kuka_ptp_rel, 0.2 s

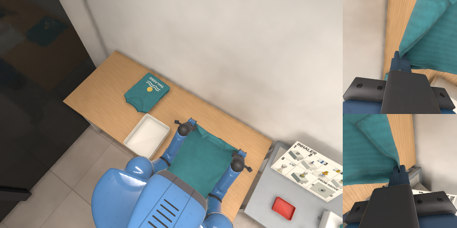R joints -5 19 128 -3 -107 -87, 580 -186 1039, 65 0 -76, 76 0 65, 3. L joints -5 19 128 -3 -107 -87, 579 186 1042, 65 0 -76, -76 0 -65, 3. Torso joints 631. Base. Camera 42 -5 2388, 34 25 -91, 58 -81 0

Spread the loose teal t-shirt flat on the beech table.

R: PTP_REL {A1 0.00, A2 -0.20, A3 -4.52, A4 0.18, A5 2.87, A6 0.30}
R: GRIP(0.0)
L: PTP_REL {A1 0.51, A2 -0.39, A3 -4.28, A4 0.51, A5 2.89, A6 -0.06}
L: GRIP(0.2)
